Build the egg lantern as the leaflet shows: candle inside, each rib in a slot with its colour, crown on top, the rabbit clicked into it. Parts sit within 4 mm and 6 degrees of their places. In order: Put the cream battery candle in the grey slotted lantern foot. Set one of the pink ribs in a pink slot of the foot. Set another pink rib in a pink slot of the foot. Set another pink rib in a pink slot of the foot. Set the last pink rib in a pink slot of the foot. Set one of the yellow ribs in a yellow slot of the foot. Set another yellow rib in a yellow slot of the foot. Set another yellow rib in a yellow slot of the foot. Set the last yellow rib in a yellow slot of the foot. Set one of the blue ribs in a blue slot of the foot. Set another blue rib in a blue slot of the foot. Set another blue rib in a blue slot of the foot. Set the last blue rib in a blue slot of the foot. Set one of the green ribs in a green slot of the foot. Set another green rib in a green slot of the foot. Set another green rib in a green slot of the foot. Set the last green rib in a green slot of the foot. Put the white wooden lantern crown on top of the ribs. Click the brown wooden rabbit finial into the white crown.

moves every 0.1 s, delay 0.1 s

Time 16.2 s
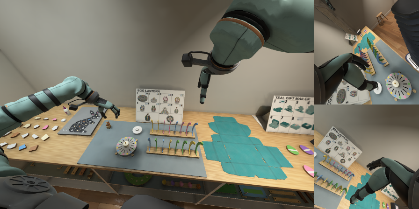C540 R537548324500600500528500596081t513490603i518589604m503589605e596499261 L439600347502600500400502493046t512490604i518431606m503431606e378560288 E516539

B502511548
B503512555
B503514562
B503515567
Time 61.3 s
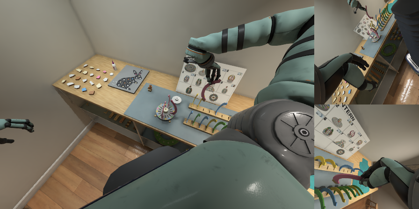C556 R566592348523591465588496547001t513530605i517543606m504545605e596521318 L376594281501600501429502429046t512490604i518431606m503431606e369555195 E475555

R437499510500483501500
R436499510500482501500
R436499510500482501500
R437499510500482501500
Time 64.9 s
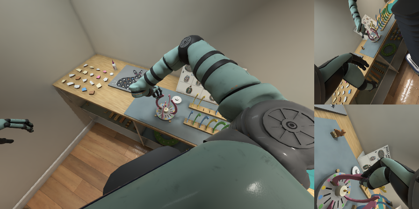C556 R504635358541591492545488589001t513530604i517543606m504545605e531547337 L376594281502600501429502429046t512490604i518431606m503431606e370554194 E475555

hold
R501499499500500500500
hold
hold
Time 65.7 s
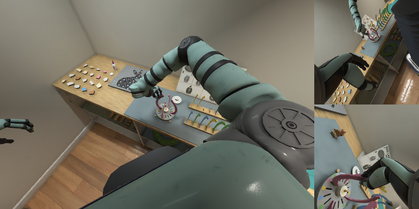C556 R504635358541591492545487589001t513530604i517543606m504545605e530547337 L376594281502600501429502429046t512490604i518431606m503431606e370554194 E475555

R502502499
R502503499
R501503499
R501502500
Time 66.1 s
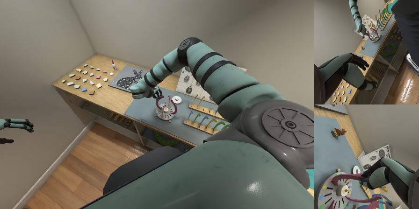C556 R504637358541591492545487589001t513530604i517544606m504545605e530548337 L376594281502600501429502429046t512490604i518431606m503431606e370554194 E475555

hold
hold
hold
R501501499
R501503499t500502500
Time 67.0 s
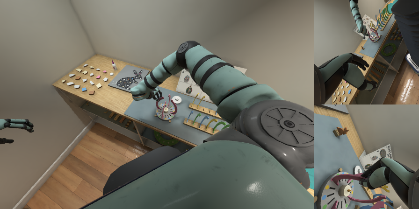C556 R504640358541591492545487589003t513529604i517544606m504546605e529551337 L376594281502600501429502429046t512490604i518431606m503431606e370554194 E475555

Rt500498500m500503500
R501498499i500504500
R500494499t501500500i500505499m500502500
R497489500t500502500
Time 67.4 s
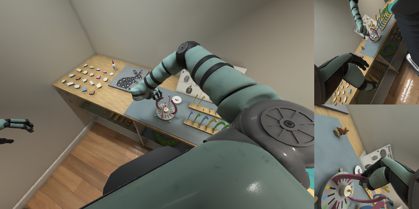C556 R503639358541591492545487589008t513527604i517547607m504549605e529550337 L376594281502600501429502429046t512490604i518431606m503431606e370554194 E475555

R492478501
R488467502500501500500t500499500i500504499m500502500
R494463499500503500500t500496500i500504500m500504500
R506465495499507500500
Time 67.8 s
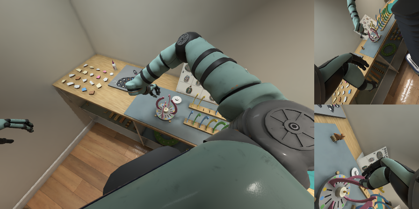C556 R499629358541591492546487588010t513528604i517551605m504551605e528544336 L376594281502600501429502429046t512490604i518431606m503431606e370554194 E475555

R529477489499513500500e523485505
R550490484499518500500
R562497481498521500500
R566500478498523500500
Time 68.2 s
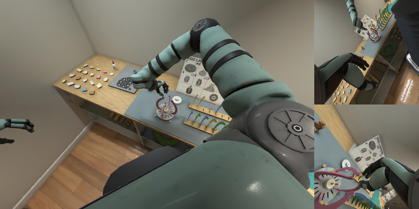C556 R514621353537591483563489577016t513525604i517554606m504554605e538536338 L377594281502600501429502429046t512490604i518431606m503431606e370554195 E475555

R566501477498523500500
R565500478499522500500
R565499477499523500500
R565499477498523500500e561501484
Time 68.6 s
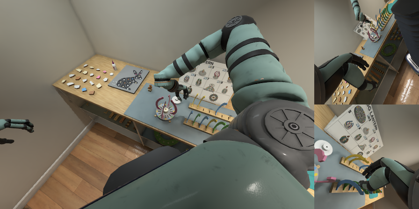C556 R541621343528591470585491551016t513525604i517554606m504554605e561535338 L376594281502600501429502429046t512490604i518431606m503431606e370554194 E475555

R566500477498522501500
R567501477499522501500
R566501477499522500500
R564499477499522500500
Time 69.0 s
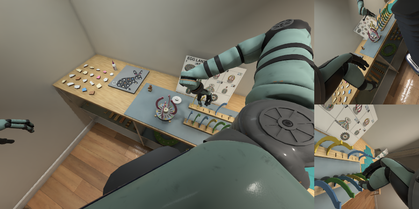C556 R573622332512591460599494515016t513525604i517554606m504554605e594534324 L376594281502600501429502429046t512490604i518431606m503431606e369554195 E475555

R564499477499522501500
R564499477499522501500
R564499476499522500500
R562501476500521500500
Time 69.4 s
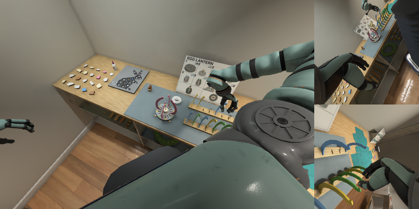C556 R601622322496590458598495481016t513525604i517554606m504554605e611530304 L376594281502600501429502429046t512490604i518431606m503431606e369555195 E475555

R551506477500517500500
R537513479500513500500
R519524481500508500500
R504532482
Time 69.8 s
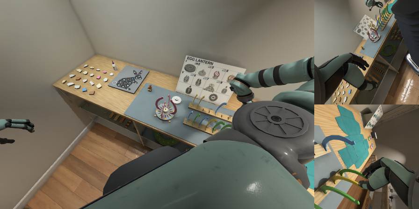C556 R617627313487590459592496461016t513525604i517554606m504554605e615529297 L376594281501600501429502429046t512490604i518431606m503431606e369555195 E475555

R497530485
R495523488501500500500t500502500i500496500m500498500
R497514492t500505500i500494500m500496500
R499507496m500496500
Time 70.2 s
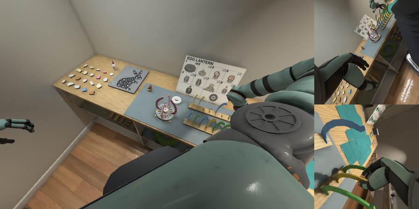C556 R616640307486590459592496460014t513526604i517552606m504553605e613534303 L376594281501600501429502429046t512490604i518431606m503431606e369555195 E475555

R500503497t500504500i500493499m500496500
Rt500504500i500494500m500496500
Rt500504500i500494500m500496500
Rt500504500m500496500
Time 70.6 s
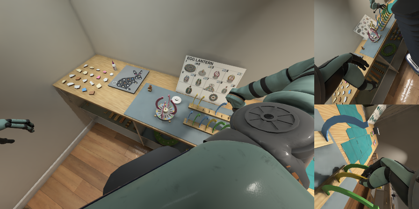C556 R616641306486591460592496460003t513531605i518545606m504547605e613535305 L376594281501600501429502429046t512490604i518431606m503431606e369555195 E475555

Rt500499500i500499499m500495500
Rt500502499i500497499m500499500
Rt500504499i500496499m500501500
hold
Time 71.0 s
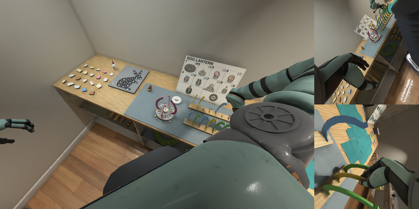C556 R616641306486591460592496460001t513529605i518543606m504544605e613535304 L376594281501600501429502429046t512490604i518431606m503431606e369555195 E475555

R500497499
R500493499
R500482499
R500467499
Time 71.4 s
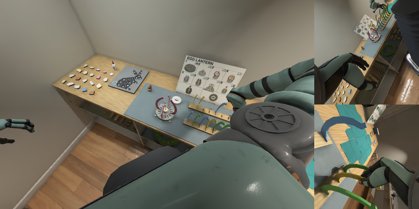C556 R616639306486591460592496460002t513530605i518543606m504546605e613535303 L376594281501600501429502429046t512490604i518431606m503431606e369555195 E475555

R500454499500503500500
R500443499500506500500
R500437498499510500500
R500435498499515500500
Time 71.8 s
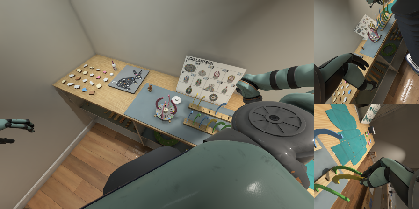C556 R616617307484591462589497455002t512531605i518543606m504547606e618526288 L376594281501600501429502429046t512490604i518431606m503431606e369555195 E475555

R495441502499518500500
R485452508498518500500t502505498i500498499m500499499
R471467516498518501500
R456484526499519501500
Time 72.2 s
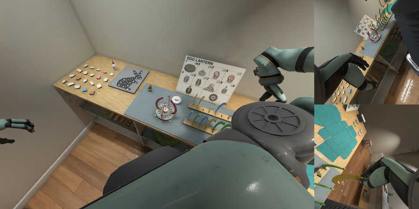C556 R611594310475591467574497433001t512531605i518543606m504547605e619520277 L376594281501600501429502429046t512490604i518431606m503431606e369555196 E475555

R447495531499519500500
R444498532499519500500
R443498532499519501500
R443498531500519501500
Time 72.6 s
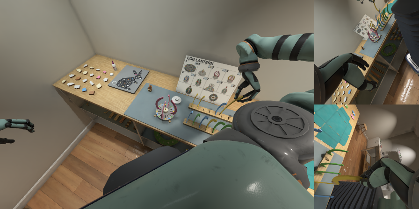C556 R588592323467591475553496415001t512530605i518542605m504546605e617524290 L376594281501600501429502429046t512490604i518431606m503431606e369555195 E475555

R443498531500519501500
R443499531500519501500
R443499531501519501500
R443498531501520501500
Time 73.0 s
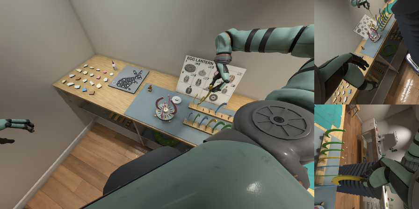C556 R563592337461591485527496404001t512530605i518542605m504546605e609528307 L376594281501600501429502429046t512490604i518431606m503431606e369555195 E475555

R447503528501519501500e476508528
R453511524501516501500e476511526
R465524517501511501500
R481541508500506501500
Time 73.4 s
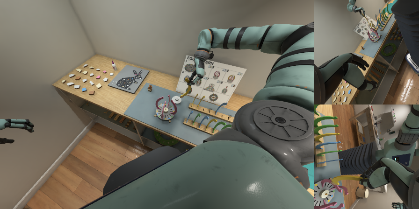C556 R541596350458591495503496400001t512530605i518542605m504546605e599533320 L376594281501600501429502429046t512490604i518431606m503431606e369554195 E475555

R491553502
R495558500
R497554499
R498546499501501500500
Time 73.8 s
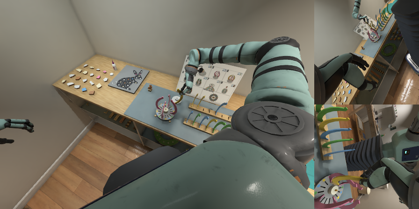C556 R536619351458590495500495400001t512530605i518542605m504546605e592544326 L376594281501600501429502429046t512490604i518431606m503431606e369554194 E475555

R498535499
R499521498
R500510498
hold
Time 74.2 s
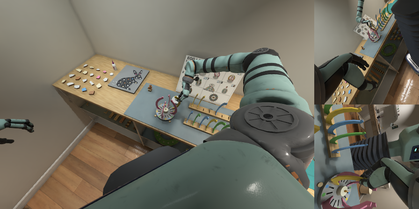C556 R535633351458590496499495400001t512530605i518542605m504546605e589553328 L376594281502600501429502429046t512490604i518431606m503431606e369554194 E475555

R500499499501500500500
hold
hold
R498499499499503500500
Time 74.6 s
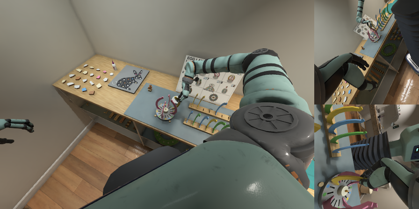C556 R535633351458591497499496400001t512530605i518542605m504546605e588554329 L376594281501600501429502429046t512490604i518431606m503431606e369554195 E475555

R496500499498507500500
R495501498497509500500
R495501498496509499500
R495501498496509500500
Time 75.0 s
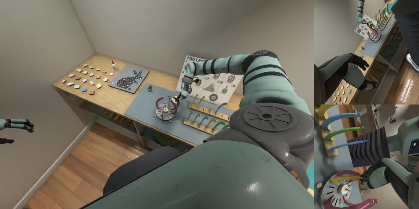C556 R533634351458591498488492401001t513530605i518542605m504546605e589555328 L376594281502600501429502429046t512490604i518431606m503431606e369554194 E475555

R495501498496509500500
R496500498497506500500
R498499499499503501500
R500500499
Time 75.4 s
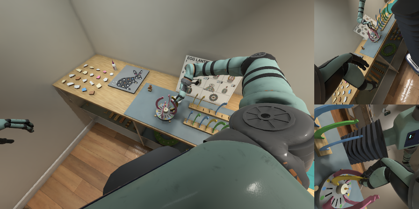C556 R531634351458591498478487403001t513530605i518542605m504546605e589557328 L376594281501600501429502429046t512490604i518431606m503431606e369554195 E475555

R500500499500501500500
hold
R501499499
hold
R501500499
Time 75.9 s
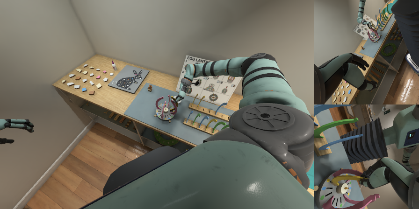C556 R531635351458591498477487404001t513530605i518542605m504546605e589557328 L376594281502600501429502429046t512490604i518431606m503431606e369554195 E475555

hold
hold
hold
R500499499499498500500
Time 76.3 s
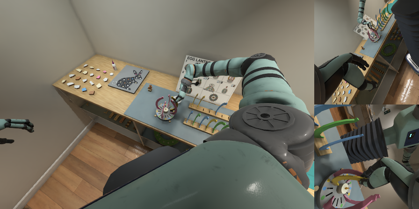C556 R531635351458591498477487404001t513530604i518542606m504546605e589557328 L376594281502600501429502429046t512490604i518431606m503431606e369554195 E475555

R501499499498497500500
R501500500
R500501500
R500503499
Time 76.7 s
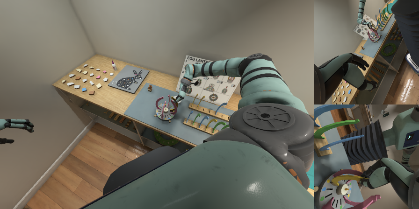C556 R531636351458590495479485403001t513530604i518542606m504546605e588558329 L376594281501600501429502429046t512490604i518431606m503431606e369554195 E475555

R501503499
R501501499
hold
hold
R501502499
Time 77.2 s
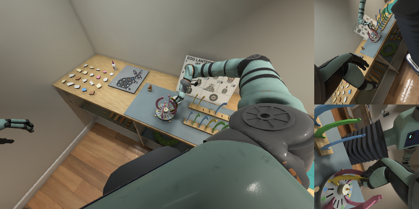C556 R531637351458591495479485403001t513530604i518542606m504546605e587559329 L376594281501600501429502429046t512490604i518431606m503431606e369554194 E475555

R501505499t501504500
R500505499t500501500i500499500
R500504499t500499500i500501500m500501500
R501502499t500499499i500502500m500502500
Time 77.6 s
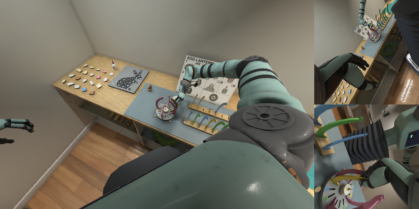C556 R531639351458591495479485403002t512530605i518543606m504546605e586561329 L376594281501600501429502429046t512490604i518431606m503431606e369554194 E475555

R501501499t500498499m500503500
Rt500498500i500503501m500504501
R500498499t500498500m500505501
R501494499m500505501
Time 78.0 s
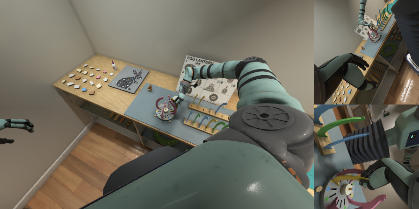C556 R531640351458590495479485403006t512527604i518546606m504547604e586561329 L376594281501600501429502429046t512490604i518431606m503431606e369554194 E475555

R504489499t500501500m500505501e502491501
R510479500m500505501
R516468500t501500500i500504499
R521463502499504498500t500497500i500509499m500502500
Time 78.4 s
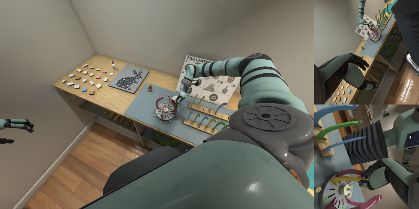C556 R533635351458591496479486403009t512528604i518546607m504552605e588556328 L376594281502600501429502429046t512490604i518431606m503431606e369554194 E475555

R524465504499509495500i500508499
R526476506498517491500t500498500
R527488509496525488500i500501500
R528496511493530486500
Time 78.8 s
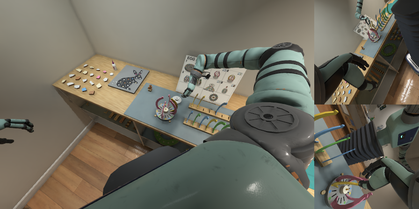C556 R543622353465594500464487408016t512525604i518554605m504554605e597546323 L376594281502600501429502429046t512490604i518431606m503431606e369554195 E475555

R528498512492532486500
R528499512490532487500
R528499511489532489500
R529499512488532490500
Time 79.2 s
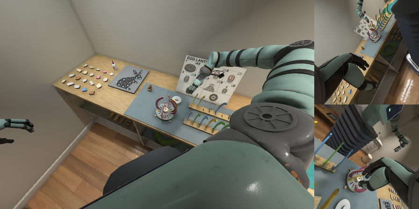C556 R556621359486599500423489437016t513525604i518554606m504554605e602543319 L376594281501600501429502429046t512490604i518431606m503431606e369554195 E475555

R529499513486533491500
R529499513485533494500
R530499513485533496500
R530500513485532497500
